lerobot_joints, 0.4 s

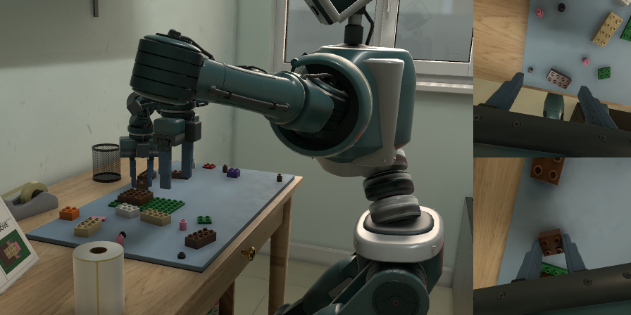R joints 85 15 -96 63 -91 81 -76, 563 -78 37, 0 0 -100, -82 -57 0, 31. L joints 116 60 -108 134 -78 85 -109, 321 214 156, 0 0 -100, 0 -100 0, 84. Torso joints 304. Base. Camera -134 1160 449, 32 -92 -23, -94 -34 4
{"right_j1.pos": 85.4, "right_j2.pos": 14.7, "right_j3.pos": -96.5, "right_j4.pos": 63.5, "right_j5.pos": -90.6, "right_j6.pos": 81.4, "right_j7.pos": -75.6, "right_grip.pos": 28, "left_j1.pos": 116.2, "left_j2.pos": 60.4, "left_j3.pos": -108.5, "left_j4.pos": 134.0, "left_j5.pos": -77.7, "left_j6.pos": 84.8, "left_j7.pos": -108.9, "left_grip.pos": 76, "t1.pos": 303.5, "forward.pos": 0.0, "left.pos": 0.0, "turn_left.pos": 0.0}

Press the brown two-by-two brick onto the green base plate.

{"right_j1.pos": 88.7, "right_j2.pos": 15.3, "right_j3.pos": -95.1, "right_j4.pos": 68.4, "right_j5.pos": -89.2, "right_j6.pos": 84.5, "right_j7.pos": -79.3, "right_grip.pos": 0, "left_j1.pos": 116.2, "left_j2.pos": 60.4, "left_j3.pos": -108.5, "left_j4.pos": 134.0, "left_j5.pos": -77.7, "left_j6.pos": 84.8, "left_j7.pos": -108.9, "left_grip.pos": 76, "t1.pos": 303.5, "forward.pos": -0.1, "left.pos": 0.0, "turn_left.pos": 0.0}
